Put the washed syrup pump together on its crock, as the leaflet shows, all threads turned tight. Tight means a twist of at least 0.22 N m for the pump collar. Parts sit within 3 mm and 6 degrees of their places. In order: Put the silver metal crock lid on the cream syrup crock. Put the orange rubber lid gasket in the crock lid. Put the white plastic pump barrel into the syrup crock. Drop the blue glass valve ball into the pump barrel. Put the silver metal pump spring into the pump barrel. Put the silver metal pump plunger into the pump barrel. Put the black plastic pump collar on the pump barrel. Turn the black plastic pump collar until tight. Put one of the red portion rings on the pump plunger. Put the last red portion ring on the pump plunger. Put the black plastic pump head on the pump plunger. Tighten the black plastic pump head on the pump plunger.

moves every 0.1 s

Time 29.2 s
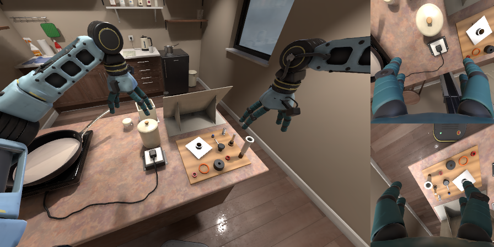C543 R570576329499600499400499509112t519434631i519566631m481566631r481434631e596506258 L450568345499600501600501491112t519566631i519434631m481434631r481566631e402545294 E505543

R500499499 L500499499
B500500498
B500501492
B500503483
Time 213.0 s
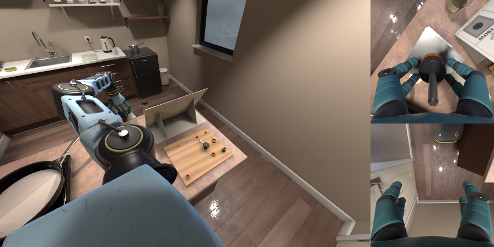C545 R623575232499600500447499585112t519434631i519566631m481566631r481434631e582505169 L404624399500600501599500487052t518534631i519466631m481465631r481534631e420552325 E558545

L500499498501428500500
L499499498501428500500
L500499498500428500500
L500499498500428500500
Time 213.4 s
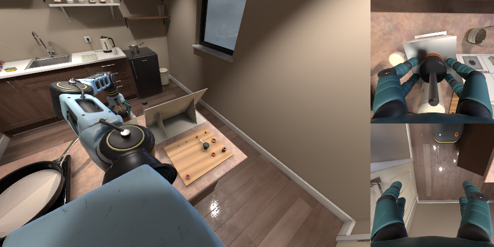C545 R623575232499600500447499585112t519434631i519566631m481566631r481434631e582505169 L402624399499600501579500561052t518534631i519466631m481465631r481534631e419551324 E558545

L501499499500434500500t500498500i500503500m500503500r500497500
L500499499500444500500t500493499i500511498m500511498r500489498
L500499499500460500500t500497500i500505500m500505499r500495499
L499499499500477500500t500491499i500513498m500513498r500487498
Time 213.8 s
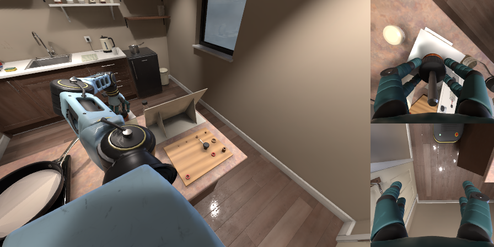C545 R623575232499600500447499585112t519434631i519566631m481566631r481434631e582505169 L402624399499600500532500595041t518530630i519472630m481472630r481528630e420550325 E558545

Lt500501501i500497501m500497501r500503501
L500499498r500504501
Lt500499500i500503500m500503500r500497500
Lt500491498i500514497m500514497r500486497
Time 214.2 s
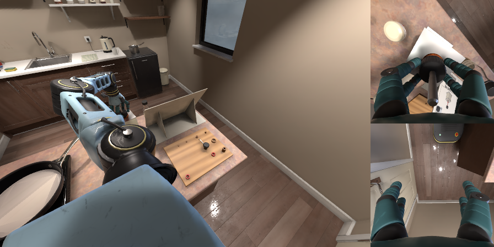C545 R623575232499600500447499585112t519434631i519566631m481566631r481434631e582505169 L402624399498600500527500596042t518530631i519471631m481471631r481529631e420550325 E558545

Lt500484496i500523493m500523493r500477493
Lt500487497i500519494m500519494r500481494
Lt500491498i500515496m500514496r500485496
Lt500492498
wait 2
L499499498500503500500
L499499498500510500500
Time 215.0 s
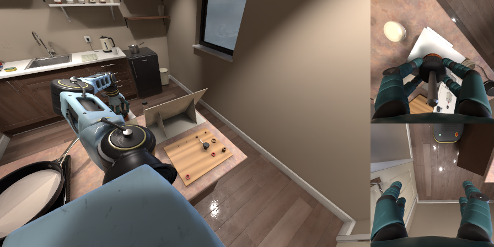C545 R623575232499600500447499585112t519434631i519566631m481566631r481434631e582505169 L402624399498600500528500596034t519525630i519475630m481476630r481525631e420550325 E558545

L500500498500519500500
L500500498500530500500
L500501499500537500500
L500501499500541500500
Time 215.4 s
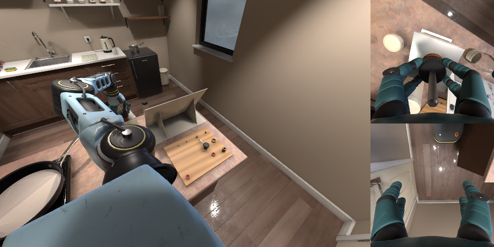C545 R623575232499600500447499585112t519434631i519566631m481566631r481434631e582505169 L402625399499600500557500582034t519525630i519475630m481476630r481525631e420550325 E558545

L500501499501543500500t500490498i500517495m500516496r500483495
L500501499500544500500t500489497i500520494m500518494r500480494
L500501499500544500500t500487496i500522492m500520493r500478492
L500500499500544500500
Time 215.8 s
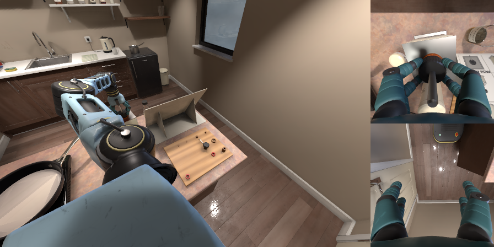C545 R623575233499600500447499585112t519434631i519566631m481566631r481434631e582505169 L403625400499600501588500547033t519525630i519475630m481476630r481524630e420551325 E558545

L500500499500544500500
L500501498500544499500r500479493
L500501498500544499500
L500500499500544499500
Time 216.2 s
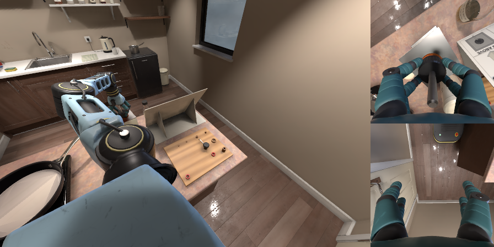C545 R623575232499600500447499585112t519434631i519566631m481566631r481434631e582505169 L404625400500600501600500500033t519525630i519475630m481476630r481524630e420552325 E558545

L500500499500544500500
L500500499500544500500
L500501499500544500500
L500500499500544500500
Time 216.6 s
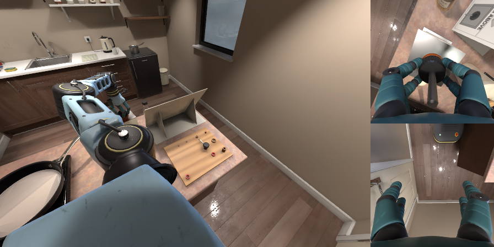C545 R623575232499600500447499585112t519434631i519566631m481566631r481434631e582506169 L404625399500600501589500454033t519525630i519475630m481476630r481524630e420552325 E558545

L500500498500543499500
L500501498500543499500
L500501498500544499500
L500500498500544500500
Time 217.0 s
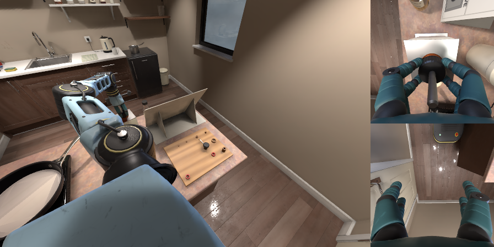C545 R623575232499600500447499585112t519434631i519566631m481566631r481434631e582505169 L405625399501600501557500418033t519525630i519475630m481476630r481524630e420553325 E558545

L500500498500544500500
L500500498500544500500
L501500498500544500500
L501500498500544500500
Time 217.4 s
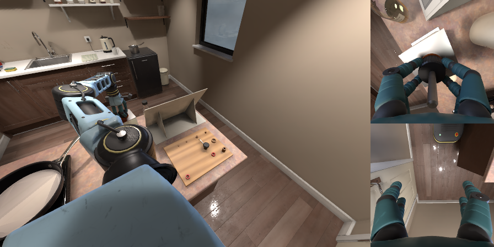C545 R623575232499600500447499585112t519434631i519566631m481566631r481434631e582505169 L405625398501600500512500401033t519525630i519475630m481476630r481524630e420553325 E558545

L500500498500544500500
L500500498500543500500
L500500498500543500500
L500500498499543500500
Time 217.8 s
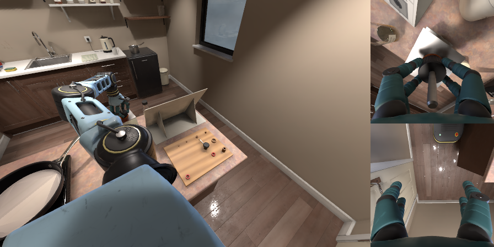C545 R624575232499600500447499585112t519434631i519566631m481566631r481434631e582505169 L404625397501600500465500406033t519525630i519475630m481476630r481524630e420554325 E558545

L500500498499544500500t499489497i501522492m501521493r501479493
L500501498500544500500
L500500498500544500500
L500500498500544500500i501522493m501520493r501479493
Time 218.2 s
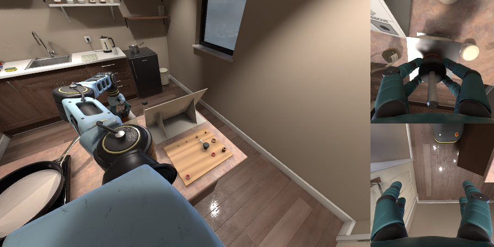C545 R623575232499600500447499585112t519434631i519566631m481566631r481434631e582505169 L404625397501600499425500433033t519525630i519475630m481476630r481524630e420554325 E558545

L500500498500544500500i501522493m501520493r501479493
L500500498500544500500i501522493m501520493r501479493
L500501498500544500500i501522493m501520493r501479493
L500500498500543500500i501522492m501520493r501479493
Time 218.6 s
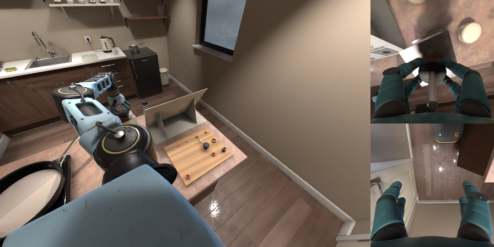C545 R623575232499600500447499585112t519434631i519566631m481566631r481434631e582505169 L403625396501600499403500476033t519525630i519476630m481476630r481524630e419554325 E558545

L500500498500543500500i501522492m501520493r501479493
L500500498500543500500i501522492m501520493r501479493
L500500498500544500500i501522493m501520493r501479493
L500500498500544500500i501522492m501520493r501479492
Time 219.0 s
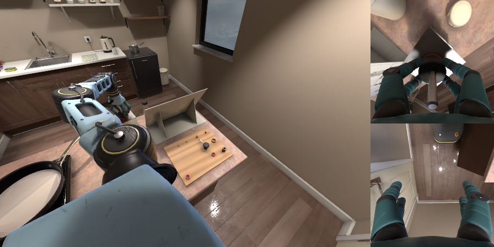C545 R623575232499600500447499585112t519434631i519566631m481566631r481434631e582505169 L402625397500600499403500523033t519525630i519476630m481476630r481524630e419555324 E558545

L500501498500544501500i501522492m501520493r501479492
L500500498500544501500i501522492m501520493r501479492
L500500498500544500500i501522492m501520493r501479493
L499500498500544500500i501522493m501520493r501479493
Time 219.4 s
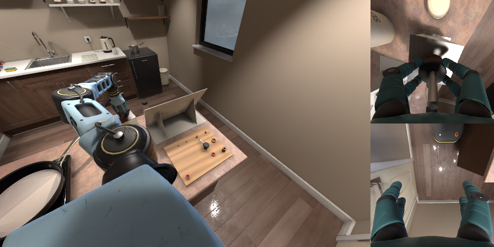C545 R623575232499600500447499585112t519434631i519566631m481566631r481434631e582505169 L402625397499600499425500566033t519525630i519476630m481476630r481525630e419555324 E558545

L499500498500540500500i501522492m501520493r501479492
L499501498500533500500i501522492m501520493r501479492
L500501498500524500500i501522492m502520493r502479492
Li502522492m502520493r502479493
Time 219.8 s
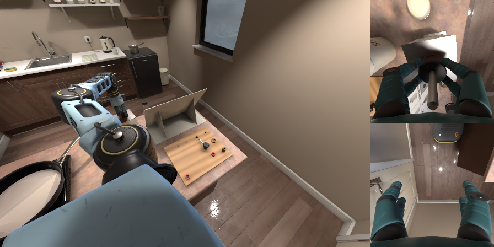C545 R623575232499600500447499585112t519434631i519566631m481566631r481434631e582505169 L401625398499600499452500588033t519525630i519476630m481476630r481525630e419555324 E558545

Li502521492m502520493r502479493
Li502521493m502520494r502479493
Li502521493m502520494r502479493
Li502521493m502520494r502479493
L499500498500500500500i502521493m502520493r502479493
Li502521493m502520493r502479493
Li502521493m502520493r502479493
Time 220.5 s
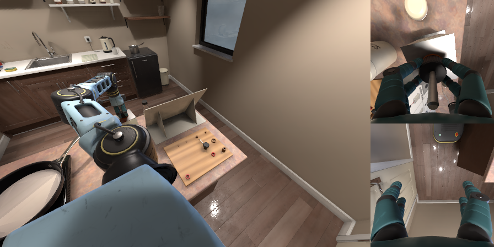C545 R623575232499600500447499585112t519434631i519566631m481566631r481434631e582505169 L401625398499600499456500590033t519525630i519476630m481476630r481525630e419555324 E558545

Li502521493m502520493r502479493
L499499499t500494499i501511497m501510497r501489497
Lt500499500i500499500m500499500r500499500
L499500499t500502500i500498500m500498500r500502500
Lt500504500i500496500m500496500r500504500
L500500498t500508500i500493500m500492500r500508500
Lt500508500i500492500m500491500r500509500
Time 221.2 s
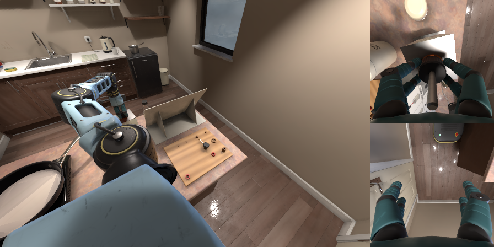C545 R623575232499600500447499585112t519434631i519566631m481566631r481434631e582505169 L401625398499600499455500590042t519529630i519471630m481472630r481529630e419555324 E558545

Lt500505501i500494501r500506501
Lm500497501
L500499498500494500500
L500499498500484500500
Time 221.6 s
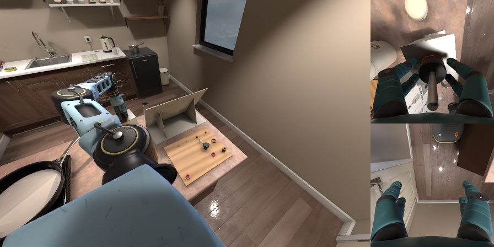C545 R623575232499600500447499585112t519434631i519566631m481566631r481434631e582505169 L402625397499600499454500589053t519535631i519465631m481465631r481535631e419555324 E558545

L500499498500468500500r500499500
L499499498500452500500
L500499499500440500500
L500499499500434500500
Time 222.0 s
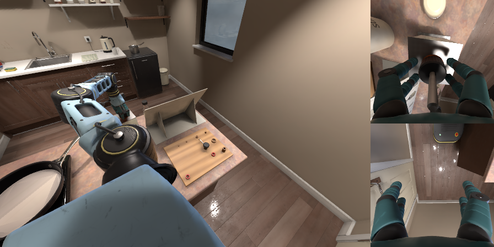C545 R623575232499600500447499585112t519434631i519566631m481566631r481434631e582505169 L402625397499600498421500561053t519535631i519465631m481465631r481534631e419555324 E558545

L500499499500431500500
L499499498500430500500
L499499498500429500500
L499499498500429500500
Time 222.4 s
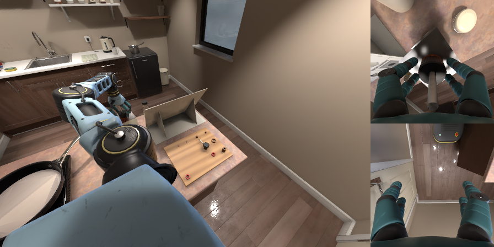C545 R623575232499600500447499585112t519434631i519566631m481566631r481434631e582505169 L403625396500600498400500499053t519534631i519465631m481465631r481534631e420554325 E558545

L500499498500429500500
L500499498500429500500
L500499498500429500500
L500499499500429500500
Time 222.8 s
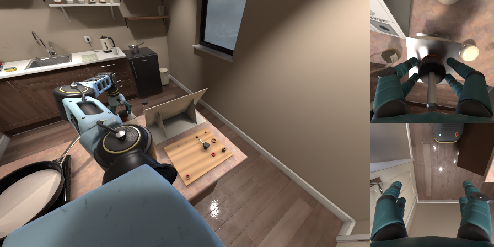C545 R623575232499600500447499585112t519434631i519566631m481566631r481434631e582505169 L404625396501600498430500429053t519534631i519465631m481465631r481534631e420554325 E558545

L499499499500430500500
L499499498500430500500
L500499498500430500500
L500499498500429500500
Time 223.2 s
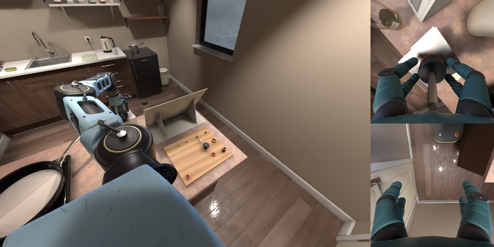C545 R623575232499600500447499585112t519434631i519566631m481566631r481434631e582505169 L405625397502600500500500400053t519534631i519465631m481465631r481534631e420553325 E558545

L500499498500429500500
L500499498500429500500
L500499498500429500500
L500499498500429501500
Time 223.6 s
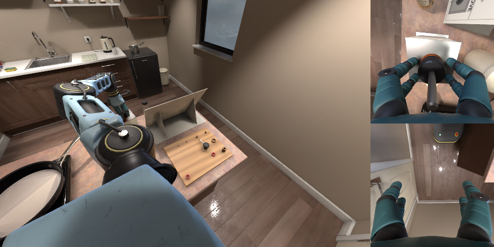C545 R623575232499600500447499585112t519434631i519566631m481566631r481434631e582505169 L404625399502600501577499436053t519534631i519465631m481465631r481534631e420552325 E558545

L500499499500430501500
L500499499501430501500
L499499499501429500500
L499499499501429500500
